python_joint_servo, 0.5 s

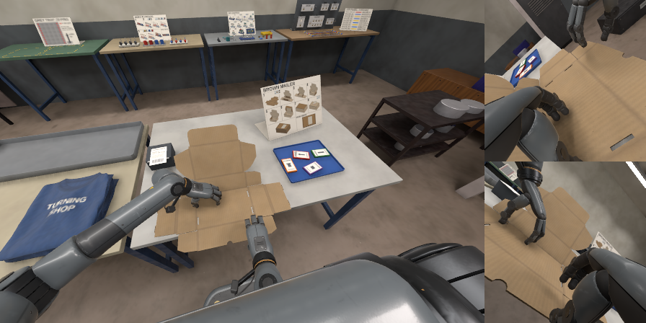R joints -11 46 -75 122 -65 -79 99, 307 -103 840, 44 -10 -89, 89 -9 45, 42, tips 17 17 124, 26 76 124, 6 76 125, -15 76 121. L joints 30 42 -52 105 72 -57 -43, 476 46 818, 3 -1 -100, 1 100 -1, 72, tips 17 -2 123, 28 -90 124, 6 -92 124, -16 -89 121. Torso joints 707. Base. Head -14 49. Camera 124 -20 1459, 64 -16 -75, -25 -97 0
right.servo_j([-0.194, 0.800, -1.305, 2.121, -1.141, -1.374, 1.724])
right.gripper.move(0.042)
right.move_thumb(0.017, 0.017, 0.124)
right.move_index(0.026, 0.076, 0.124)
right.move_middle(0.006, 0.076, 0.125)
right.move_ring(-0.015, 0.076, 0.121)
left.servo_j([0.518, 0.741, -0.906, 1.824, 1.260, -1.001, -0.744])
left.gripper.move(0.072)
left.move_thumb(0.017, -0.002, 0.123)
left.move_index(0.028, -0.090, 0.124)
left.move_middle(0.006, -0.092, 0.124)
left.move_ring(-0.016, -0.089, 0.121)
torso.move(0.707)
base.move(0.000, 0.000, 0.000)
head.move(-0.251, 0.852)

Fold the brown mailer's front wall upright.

right.servo_j([-0.144, 0.805, -1.346, 1.923, -1.339, -1.238, 2.019])
right.move_middle(0.006, 0.076, 0.124)
left.servo_j([0.517, 0.738, -0.913, 1.814, 1.257, -1.002, -0.746])
left.gripper.move(0.055)
left.move_thumb(0.017, -0.008, 0.124)
left.move_index(0.027, -0.085, 0.125)
left.move_middle(0.006, -0.086, 0.124)
left.move_ring(-0.016, -0.086, 0.121)
head.move(-0.252, 0.852)
